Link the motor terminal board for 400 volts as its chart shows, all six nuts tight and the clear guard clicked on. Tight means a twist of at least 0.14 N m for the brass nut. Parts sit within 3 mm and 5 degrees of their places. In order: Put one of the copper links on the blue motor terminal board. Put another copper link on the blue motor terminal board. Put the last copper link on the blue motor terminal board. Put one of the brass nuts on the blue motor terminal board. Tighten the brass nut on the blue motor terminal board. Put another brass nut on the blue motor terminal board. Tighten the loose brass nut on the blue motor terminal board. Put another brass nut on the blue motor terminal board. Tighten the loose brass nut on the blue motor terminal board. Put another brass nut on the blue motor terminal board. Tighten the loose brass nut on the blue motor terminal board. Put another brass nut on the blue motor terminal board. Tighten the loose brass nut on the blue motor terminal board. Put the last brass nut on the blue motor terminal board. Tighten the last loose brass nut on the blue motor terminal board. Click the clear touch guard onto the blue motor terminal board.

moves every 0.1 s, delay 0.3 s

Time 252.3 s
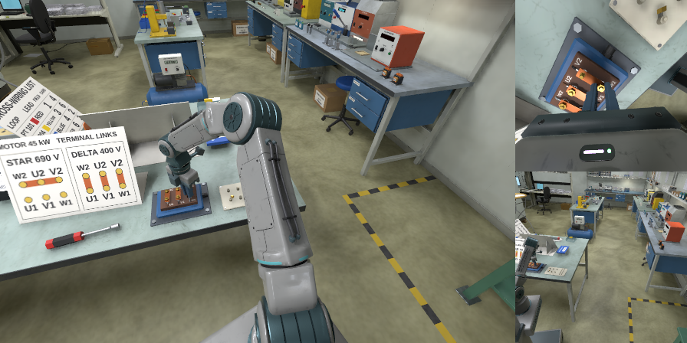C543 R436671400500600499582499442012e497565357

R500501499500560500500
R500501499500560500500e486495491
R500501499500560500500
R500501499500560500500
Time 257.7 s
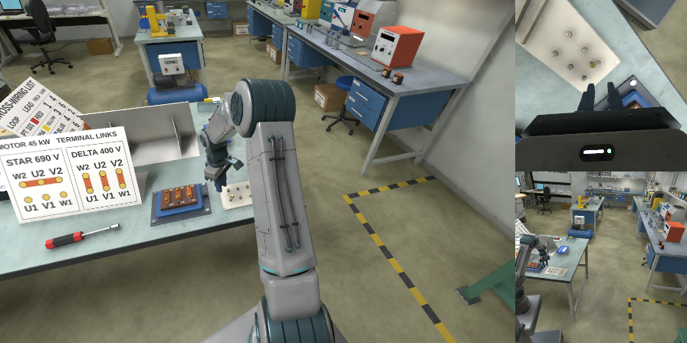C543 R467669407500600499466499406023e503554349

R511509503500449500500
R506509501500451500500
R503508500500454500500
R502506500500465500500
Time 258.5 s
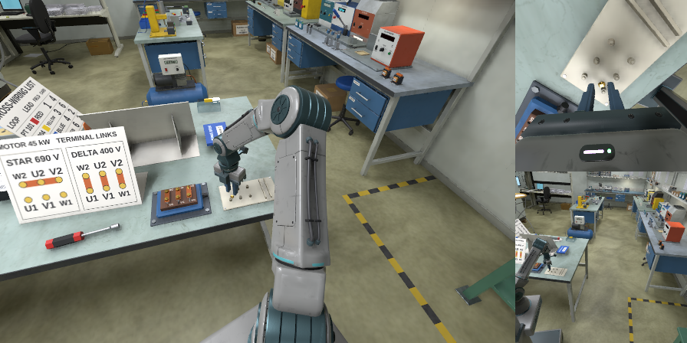C543 R475676408500600499588500453023e520562357

hold
R501502500
R501505500
R501510500
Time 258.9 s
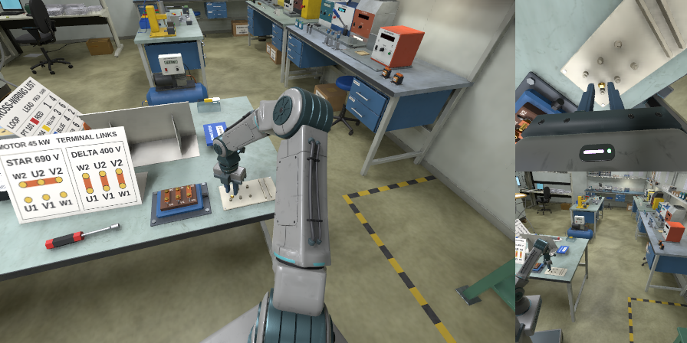C543 R475677408500600499592500462023e521563357

R500512500
R500511500
R500508500
R500504500
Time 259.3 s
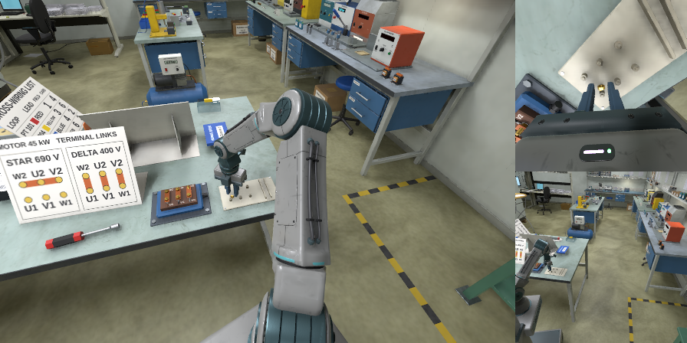C543 R475680408500600499592500461023e521564358

hold
hold
R500500500500500500477
hold
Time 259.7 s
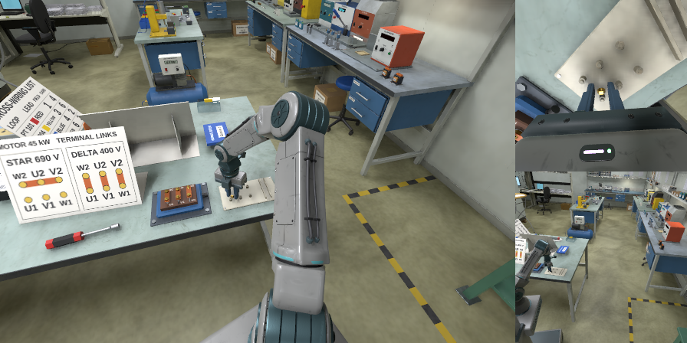C543 R475683408500600499592500461023e520566359

hold
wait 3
R500496500
R500491499
R503485499502498499500
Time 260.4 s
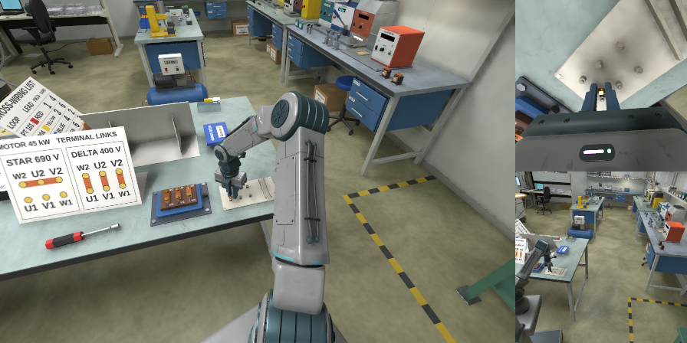C543 R475683408500600499592500461014e520566360

R506482500505496498500
R512485500512491496500
R518490500518487494500
R520493499520485495500
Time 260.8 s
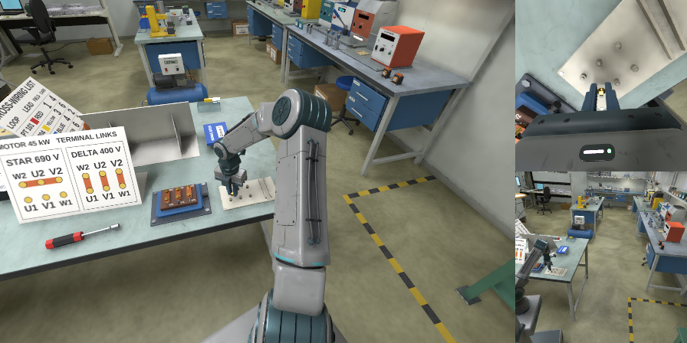C543 R476678408501600501593500463014e521563358

R520496499521485496500
R518498499519487497500
R511498498513490498500
R508498499508493499500
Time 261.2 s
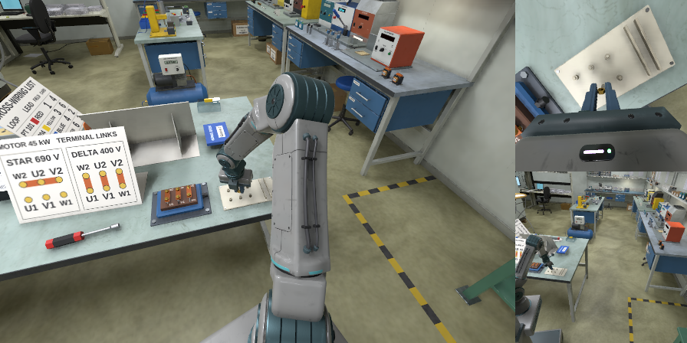C543 R484674408505596527598500481014e517552348

R508500500507495500500
R509501499507495500500
R508500499508495500500
R508499500508494500500
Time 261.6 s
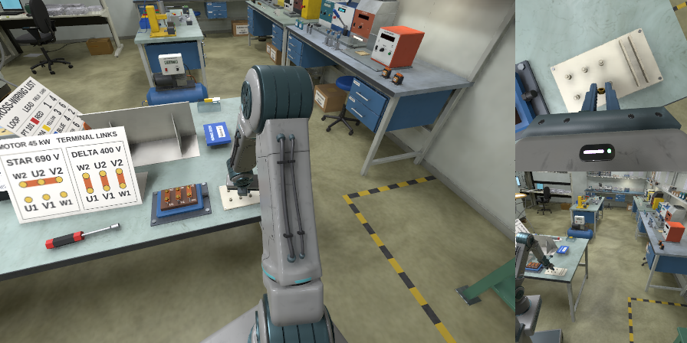C543 R489674407502590544600500495014e507545340

R509500500510492500500
R513501500515489501500
R517501499518487502500
R514505498516488503500e575534511
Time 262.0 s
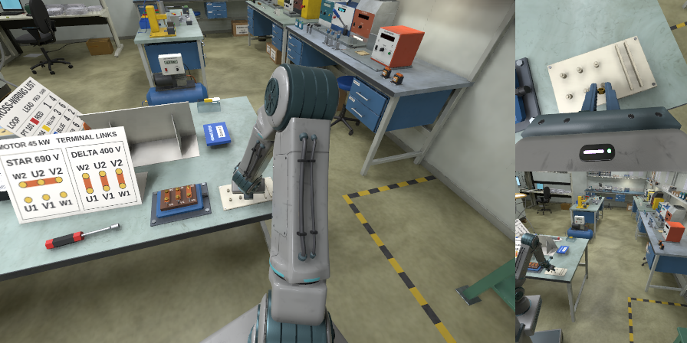C543 R492674407499584554600500503014e516546341

R509508498512491503500e592552509
R509509499509493503500e604572500
R510507501507496502500e590575492
R507509501505498501500e560564492
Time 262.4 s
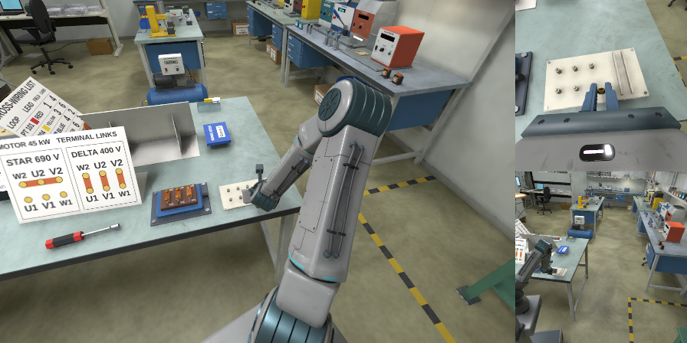C543 R498676406486570570598500520014e540555345

R502512501e532545497
R500510501e516529500
R500506500e508515500
Re503506500
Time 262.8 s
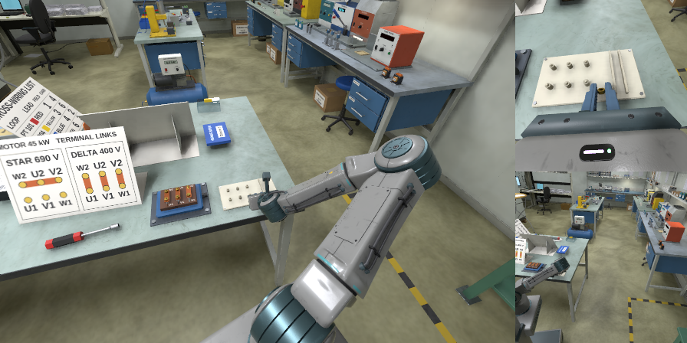C543 R500679406480563575597501525014e575582343

R500501499500500500515
R500500500500500500509
R500500500
hold
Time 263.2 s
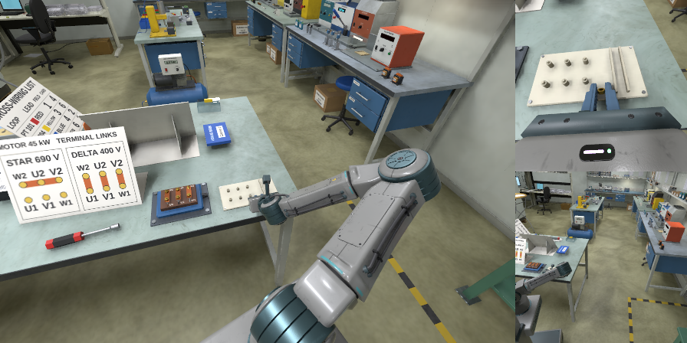C543 R500681406480563575597501525014e580591343

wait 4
R500497500
R500493500
R500488499498502499500
R500485499496506499500
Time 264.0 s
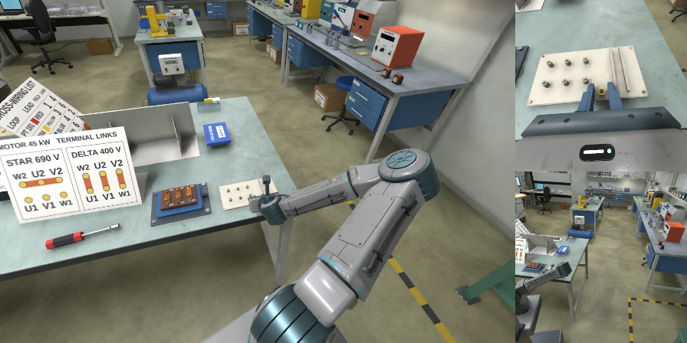C543 R500681406480563575597501525023e580591343

R500487499493513499500
R500492499489520499500e469474512
R501496499485525499500e465477514
R501498498483527500500e466482514
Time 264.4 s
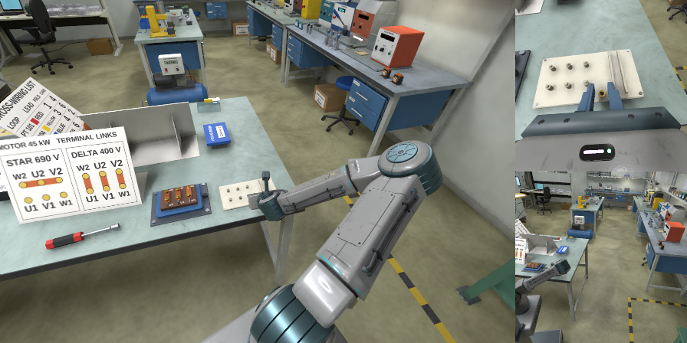C543 R500677406483565574598500521023e577584343

R500499498483528502500
R500501498484528504500
R500502498484528506500e487504511
R501503498485528507500
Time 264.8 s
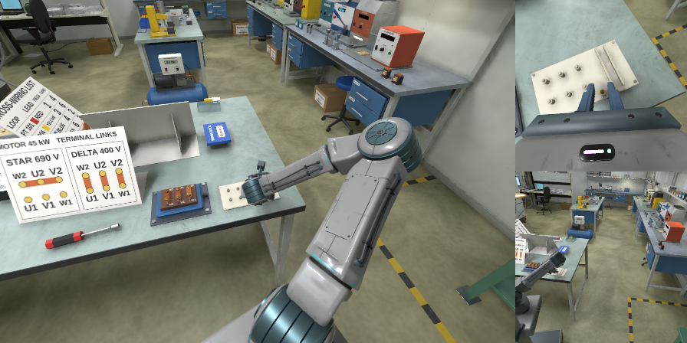C543 R501674405510581558598500483023e561573349

R501504498485528509500e498513509
R500503499486528510500e503515507
R500502499488528512500
R501502499490528513500
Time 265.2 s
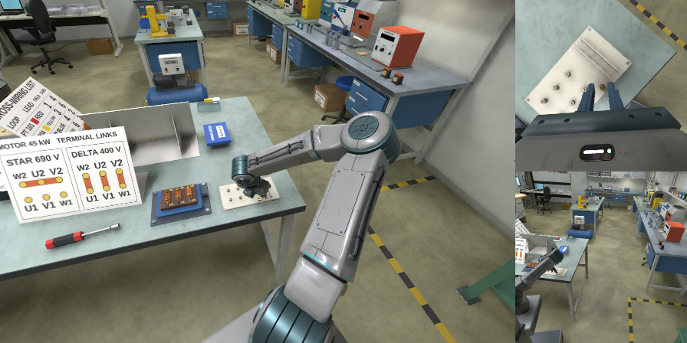C543 R501675405521591535586500448023e557574353

R501502500491527513500e514516500
R500502501493525513500
R500502500495519510500
R500501500497512507500
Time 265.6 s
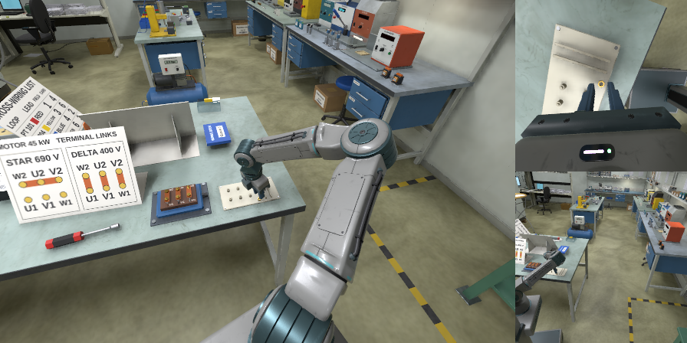C543 R501676404512599507553500415023e561582354

R499500500499506503500
R500500500500502501500
hold
hold
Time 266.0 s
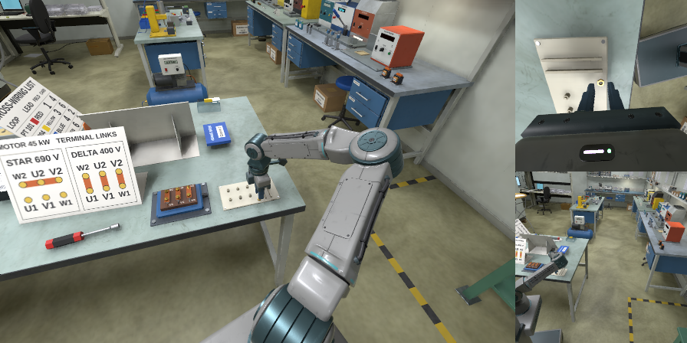C543 R501677404499600499530499405023e565585353

R500502500500499500500
R500506500500498500500
R500510500500498500500
R501513500500498500500e501510504
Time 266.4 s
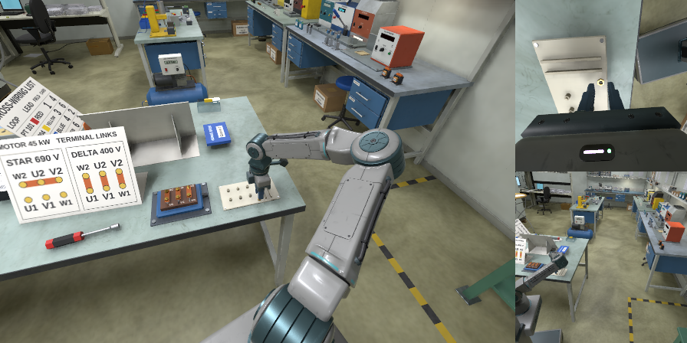C543 R501677404499600499529499404023e565585353

R500512500e501509503
R500508500e500505502
R500503500e500502501
R500501500
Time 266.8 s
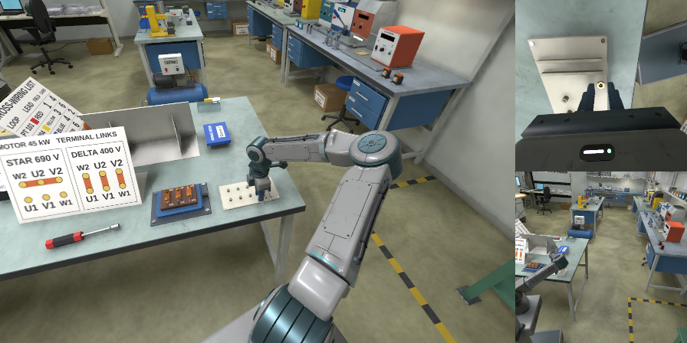C543 R501680404499600499532499405023e565587354

hold
hold
R500500500500500500477
hold
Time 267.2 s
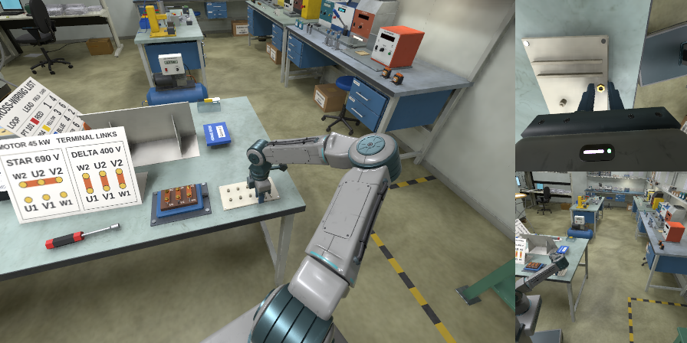C543 R501683404499600499532499405023e565589355

hold
hold
hold
hold
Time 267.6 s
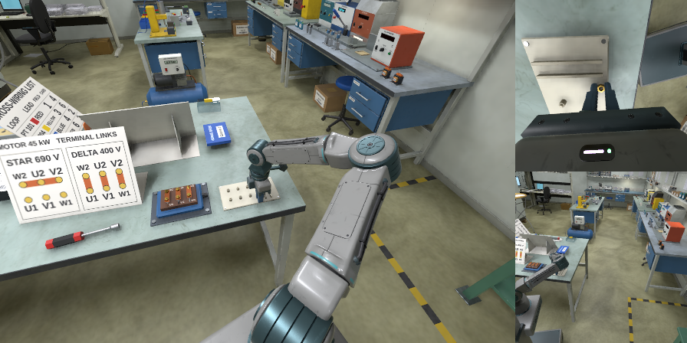C543 R501683404499600499532499405012e565589355

R500496500
R499492500
R499486500500499500500
R496481500500497500500
R485479501500488500500e493494502
R472479502500478499500e485499509
R458481503500467499500e476503516
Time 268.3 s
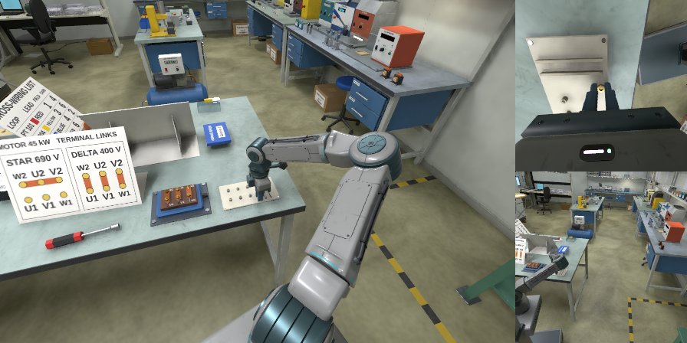C543 R501680404499600499533500405012e565587354

R448482504500459500500e468506521
R443484504500455500500e463508522
R442486504500454500500e460510522
R442490503500454500500e457512521
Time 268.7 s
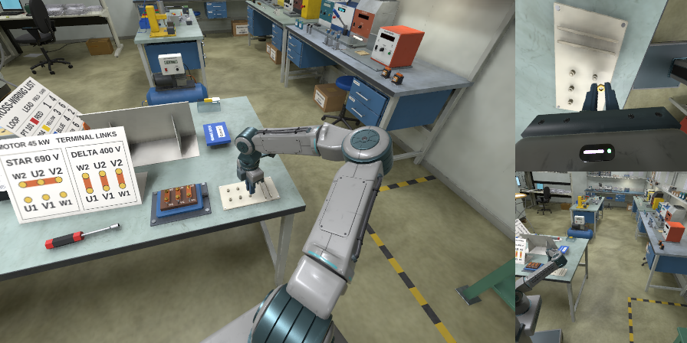C543 R490670405500600499560499420012e559586357

R441494504500454500500e454514519
R441498504500454501500e451516517
R441501504500454501500e450517514
R447503503501455500500e453516510
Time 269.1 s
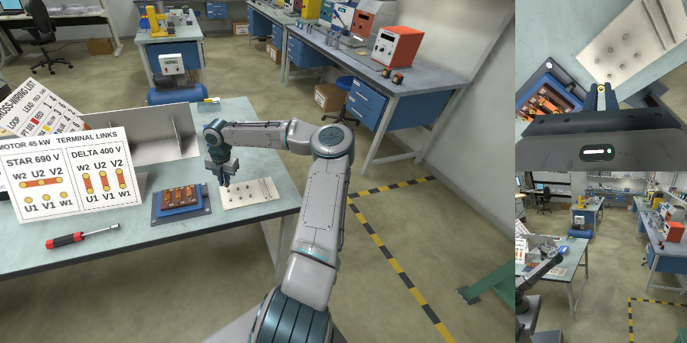C543 R465665407500600499597500475012e542590367

R455505503501459500500e460515506
R471505502500469501500e473512504
R486505501500479501500e487508502
R496503500500489500500
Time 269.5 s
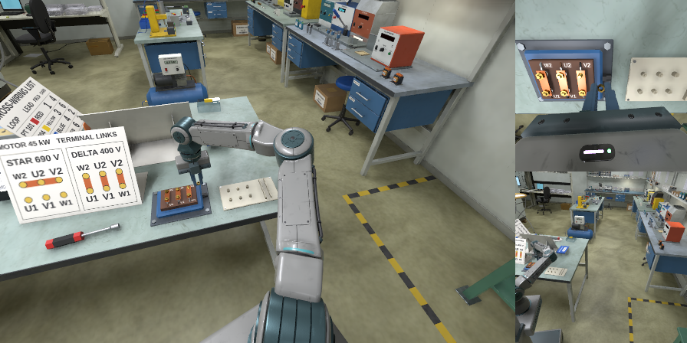C543 R441665409500600499591500542012e521597373

hold
hold
hold
hold
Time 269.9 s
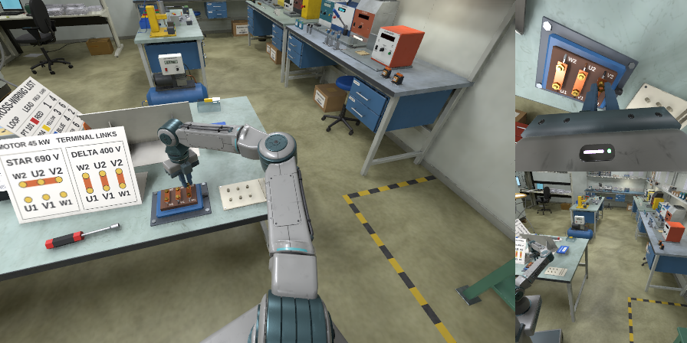C543 R433667410500600499571501570012e513600375

hold
R500502500
R499504500
R499506500
R500506500
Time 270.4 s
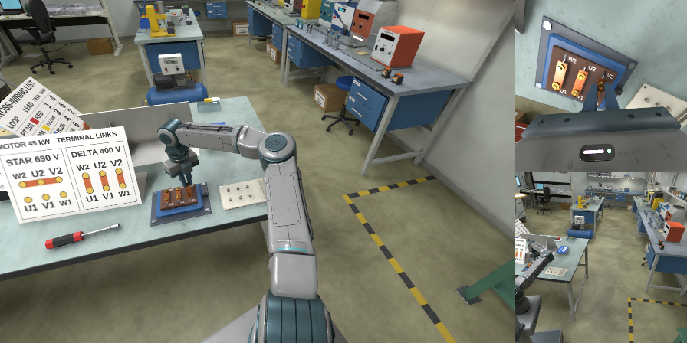C543 R433667410500600499571501570012e513600375

R500505500501500501500
R500504501
R500502500
hold
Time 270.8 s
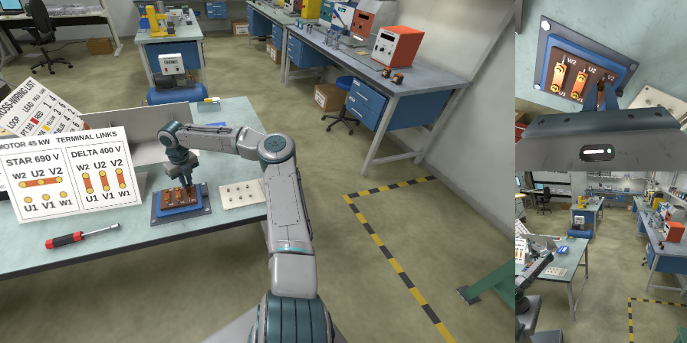C543 R433669410500600499571501570012e513601375

hold
R500501500500524500500e499499500
R500501500500549500500
R500501500500559500500e498491498
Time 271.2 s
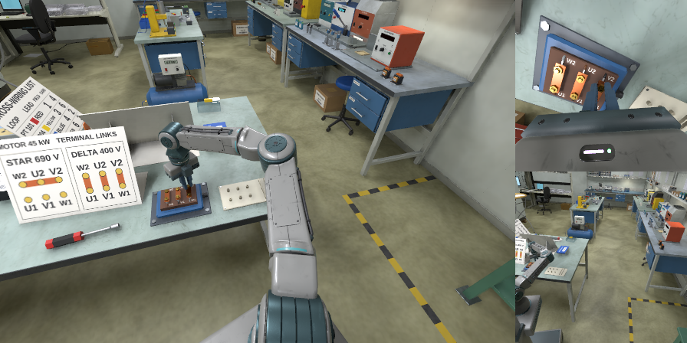C543 R432669410499600499571501570012e513601375

R500501500500559500500
R501501500500558500500e499493498
R501501500500558500500
R501501500500559501500e499492498
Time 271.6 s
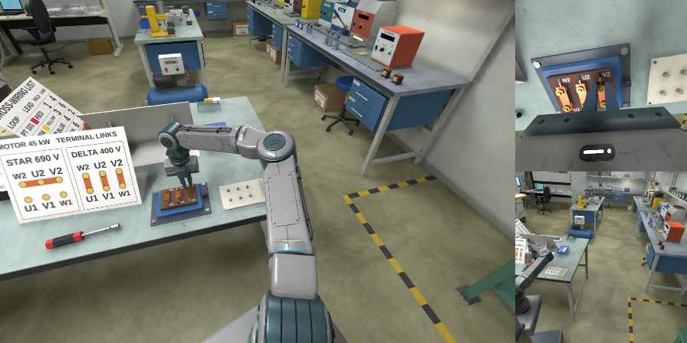C543 R433670410500600500600500510012e513599375

R501501500500559501500
R500501499499559500500e498491497
R500501499499559500500
R500501499500559500500e496490497
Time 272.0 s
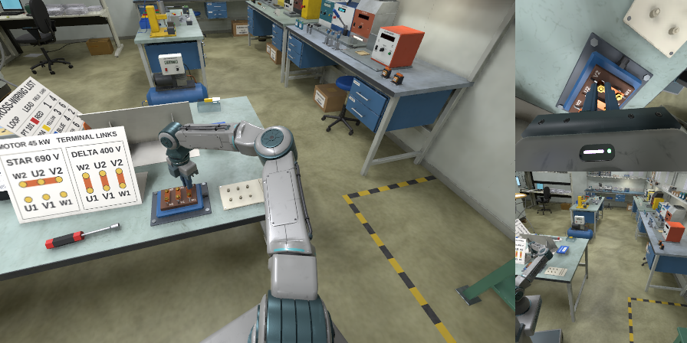C543 R433670410499600500572500430012e512595374

R500501499500558500500
R501501499499558500500
R501501499499559500500e495490496
R500501499500559500500
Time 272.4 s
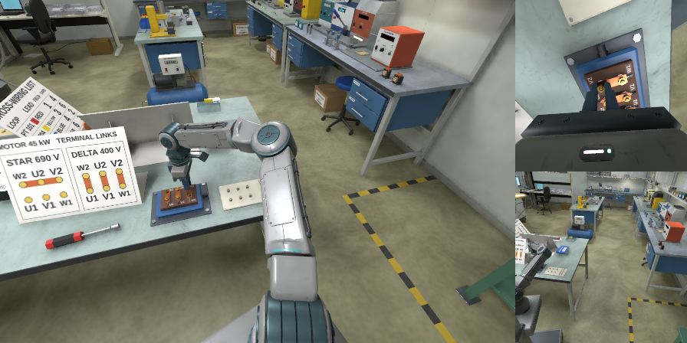C543 R433670410500600500482499402012e510590372

R500501499500559500500e493489495
R500501499499559500500
R500501499499559500500e493490495
R500501499500558500500
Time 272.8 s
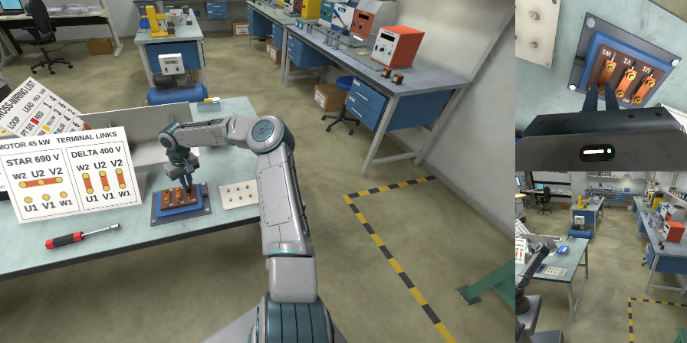C543 R433670410500600500419500442012e507586370

R500501500500558500500
R500501500500559500500e491489493
R500501500500559501500
R500501500500559501500
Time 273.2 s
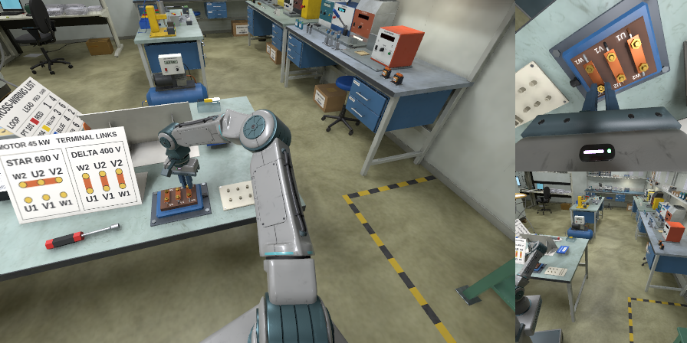C543 R433670410500600499403500525012e504581368

R500501500500557500500e489490493
R500501500500546500500
R500501500500532500500
R500501500500517500500
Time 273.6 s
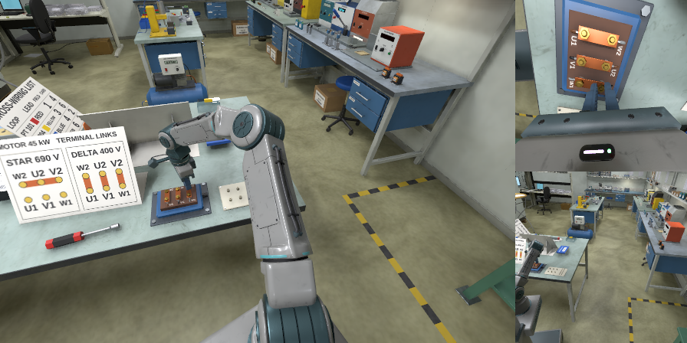C543 R433670410500600499457501590012e500575365

R500501500500506500500
hold
hold
R500501500500499500514
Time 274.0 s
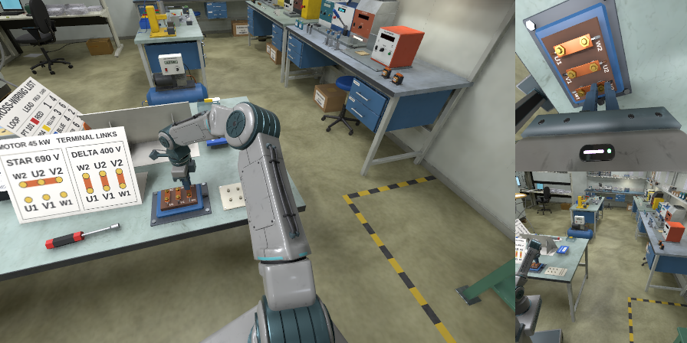C543 R433670410500600499496501600012e497573363

R500501500500499500509
hold
R500499500500500500500
R500499500500487500500
R500499500500463500500e509508506
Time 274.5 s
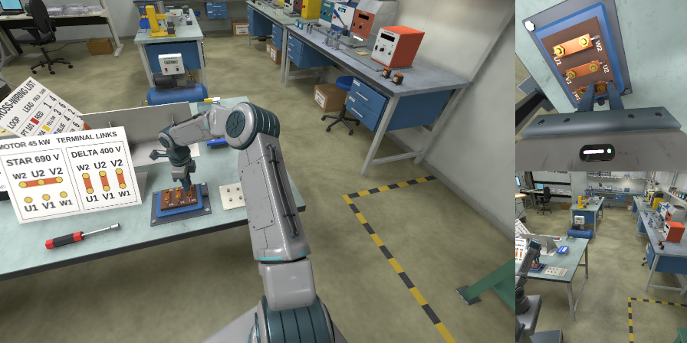C543 R433671410500600499497501600021e497573362

R500500500500446500500
R501500500500440500500e512512509
R500499500500440500500
R500500500500440499500e510513508
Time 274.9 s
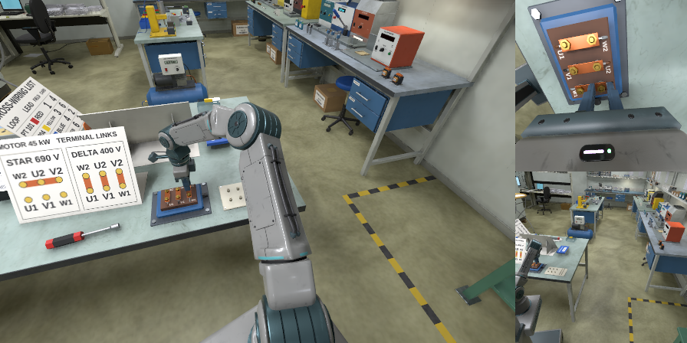C543 R433670410500600499472501596021e498574364

R500500500500440500500
R500500500500440500500e511514508
R500499500500440500500
R500500500500440500500e508513506
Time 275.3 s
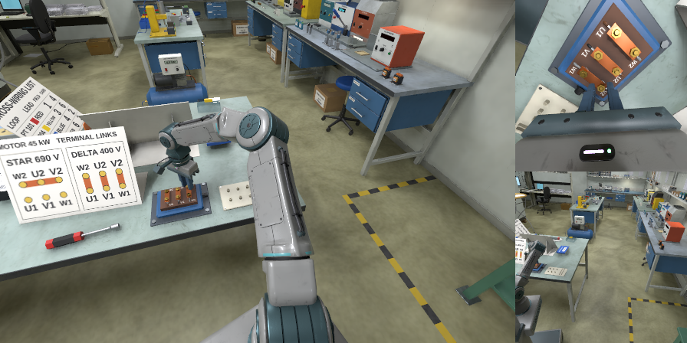C543 R433670410500600499408500539021e503579367

R500500500500440500500
R500500500501440499500e507513505
R500500500501440500500
R500501499500440500500e506513505
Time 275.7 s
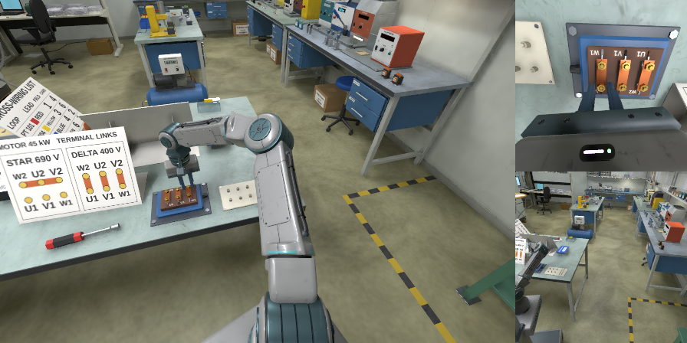C543 R433670410499600499412499452021e507585370

R500500500500440499500
R500500500500440499500e504513504
R500500500500439500500
R501500500500440500500e505511503
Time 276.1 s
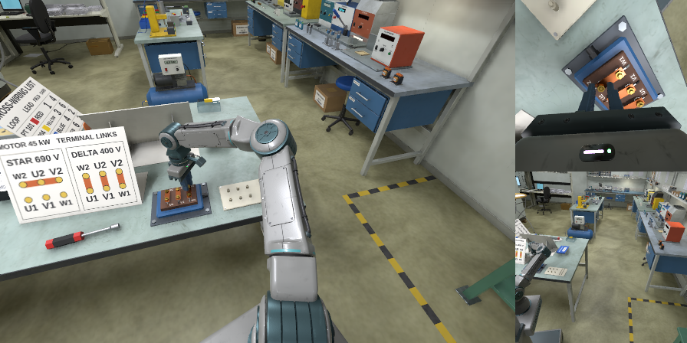C543 R433670410499600499482499402021e510590372

R500500500500440500500
R499500499500440500500e503511503
R500500500501440500500
R501500500501440500500e503510503
